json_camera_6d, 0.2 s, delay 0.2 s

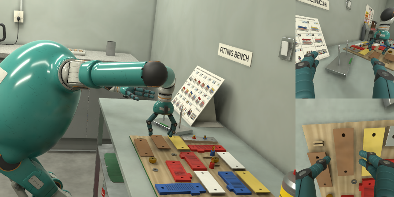R 56 150 1613, -11 96 24, 97 5 23, 70, tips 0 -44 146, 12 43 147, -12 43 147. L -16 -10 1933, 82 30 -48, -54 15 -83, 126, tips 0 75 145, 12 -74 147, -12 -74 147. Base. Camera 583, 11 -97 -24
{"right": {"position": [0.056, 0.150, 1.613], "rotation": [-0.209, -0.262, 0.942, 0.972, 0.052, 0.230], "gripper": 0.070, "thumb": [0.000, -0.044, 0.146], "index": [0.012, 0.043, 0.147], "middle": [-0.012, 0.043, 0.147]}, "left": {"position": [-0.016, -0.010, 1.933], "rotation": [0.177, -0.943, -0.283, -0.537, 0.149, -0.830], "gripper": 0.126, "thumb": [0.000, 0.075, 0.145], "index": [0.012, -0.074, 0.147], "middle": [-0.012, -0.074, 0.147]}, "base": [0.000, 0.000, 0.000]}

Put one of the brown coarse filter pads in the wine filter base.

{"right": {"position": [0.056, 0.154, 1.614], "rotation": [-0.209, -0.264, 0.942, 0.972, 0.049, 0.229], "gripper": 0.071, "thumb": [0.000, -0.045, 0.146], "index": [0.012, 0.043, 0.147], "middle": [-0.012, 0.043, 0.147]}, "left": {"position": [-0.016, -0.010, 1.933], "rotation": [0.176, -0.943, -0.283, -0.538, 0.149, -0.830], "gripper": 0.126, "thumb": [0.000, 0.075, 0.145], "index": [0.012, -0.074, 0.147], "middle": [-0.012, -0.074, 0.147]}, "base": [0.000, 0.000, 0.000]}
